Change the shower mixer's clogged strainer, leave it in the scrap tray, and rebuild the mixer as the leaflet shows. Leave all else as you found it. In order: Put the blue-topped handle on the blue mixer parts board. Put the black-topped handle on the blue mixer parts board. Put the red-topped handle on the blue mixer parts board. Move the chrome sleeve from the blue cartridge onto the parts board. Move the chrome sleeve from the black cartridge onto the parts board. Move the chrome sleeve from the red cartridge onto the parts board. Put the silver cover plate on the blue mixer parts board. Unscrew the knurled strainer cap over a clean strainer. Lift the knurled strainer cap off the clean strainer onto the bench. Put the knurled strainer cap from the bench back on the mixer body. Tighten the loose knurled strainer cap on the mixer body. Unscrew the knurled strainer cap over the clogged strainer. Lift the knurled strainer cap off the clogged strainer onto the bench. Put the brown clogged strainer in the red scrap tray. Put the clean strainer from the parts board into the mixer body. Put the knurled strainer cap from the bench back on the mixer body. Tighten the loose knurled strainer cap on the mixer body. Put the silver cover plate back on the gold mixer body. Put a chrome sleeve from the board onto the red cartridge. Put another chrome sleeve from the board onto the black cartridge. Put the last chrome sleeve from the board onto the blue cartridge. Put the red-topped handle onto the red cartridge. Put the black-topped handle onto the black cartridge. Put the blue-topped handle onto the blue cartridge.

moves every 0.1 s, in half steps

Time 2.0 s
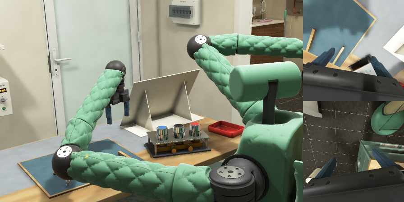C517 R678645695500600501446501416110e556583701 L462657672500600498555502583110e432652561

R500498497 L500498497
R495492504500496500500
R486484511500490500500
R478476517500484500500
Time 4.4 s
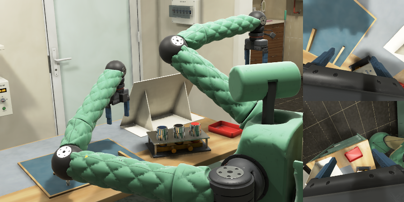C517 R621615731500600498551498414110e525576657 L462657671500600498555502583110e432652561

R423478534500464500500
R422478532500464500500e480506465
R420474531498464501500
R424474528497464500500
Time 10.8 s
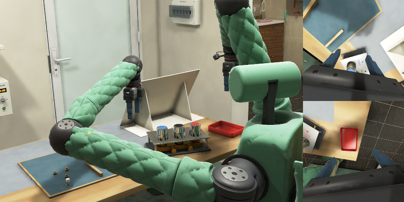C517 R596639723501600497548502588110e574530611 L481651669500600498526502596077e434628557

R535520480 L581486491500462500500e521424501
R528518484503498500500e479510509 L580490492500462500500
R517510489503498500500e475508509 L578494493500464497500
L575500490500466497500
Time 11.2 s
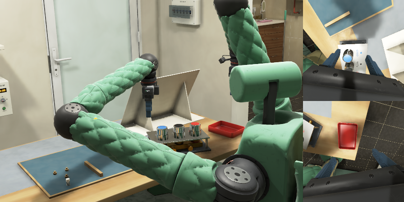C517 R601643720500600499546501589110e573530610 L497650668501600498500502600077e438616559

R502498496 L570506489502466499500
L563506487500470500500
L551504488500476500500
L541502491500482500500
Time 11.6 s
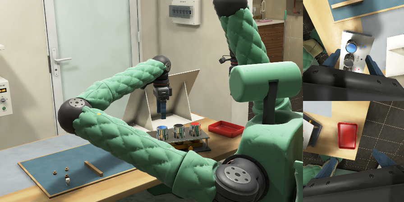C517 R601643720500600499546501589110e573530610 L509652666501600499480501598077e441612563

L524500495500488500500
hold
L502498496
hold
hold
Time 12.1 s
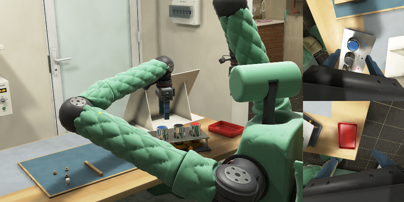C517 R601643720500600499546501589110e573530610 L511652666501600499476502597077e442612564

hold
hold
R502494496 L502494496
hold
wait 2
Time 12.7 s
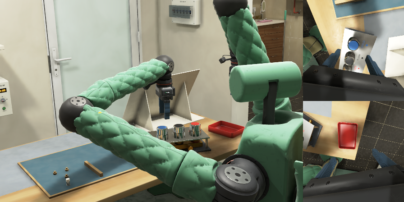C517 R601643720500600499546501589110e573530610 L512652666501600499476502597077e442611564

L498504494502500499489
L495512494e492512493
L491520492
L491526492
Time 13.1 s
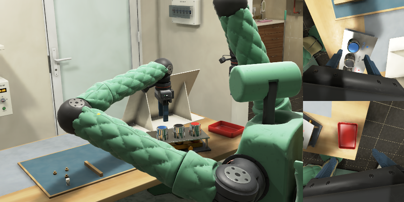C517 R601643720500600499546501589110e573530610 L510655665501600499476501597066e441612562

L494530492
L495534494502500499500
L495536494
L496536495
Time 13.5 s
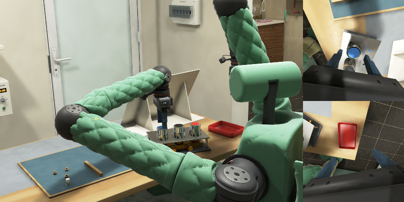C517 R601643720500600499546501589110e573530610 L509663664502600500476501597066e438617561

L498534497
L498530497
L499524496
L500518497
